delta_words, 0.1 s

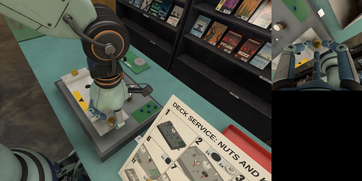R -46 370 224, 0 100 0, -48 0 -88, 33, tips 0 -24 146, 21 12 146, -21 12 146. Base. Camera 1295, 5 75 66, 100 -6 0

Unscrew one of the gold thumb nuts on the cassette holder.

R down 8 tipaway 0 open 1t500500500i500500500m500500500
